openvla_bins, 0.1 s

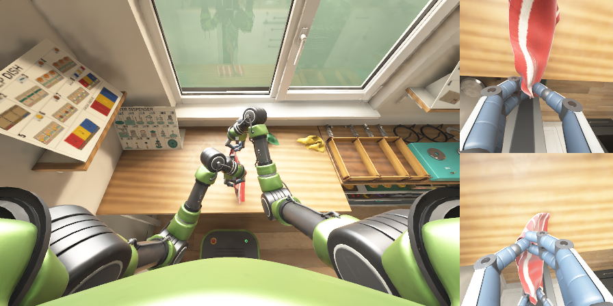R 38 -25 797, 4 53 85, 100 -1 -4, 0, tips 0 -17 142, 12 -9 142, -12 -8 142. L 26 140 725, 6 53 85, 100 -3 -6, 0, tips 0 3 145, 12 -15 147, -12 -14 147. Base. Head 0 58. Camera 1709, 0 -53 -85

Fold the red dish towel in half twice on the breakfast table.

120 129 130 129 128 128 0 128 128 128 128 128 128 128 128 128 120 129 131 128 128 128 0 128 128 128 128 128 128 128 128 128 128 128 128 128 128
